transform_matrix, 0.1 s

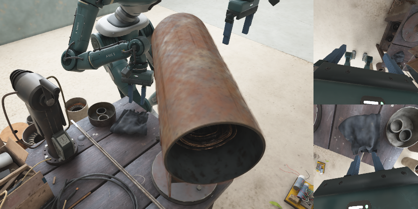R 360 -308 74, 15 -23 -96, -83 -56 0, 35. L 547 -11 313, 0 0 -100, 0 -100 0, 110. Camera 920 -744 668, -54 53 -66, 69 73 2
right matrix: 0.539 -0.829 0.149 0.360 -0.797 -0.560 -0.227 -0.308 0.271 0.003 -0.962 0.074; gripper: 0.035
left matrix: 1.000 0.001 0.000 0.547 0.001 -1.000 0.000 -0.011 0.000 0.000 -1.000 0.313; gripper: 0.110

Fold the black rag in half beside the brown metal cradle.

right matrix: 0.574 -0.814 0.091 0.364 -0.803 -0.581 -0.129 -0.313 0.158 0.001 -0.987 0.074
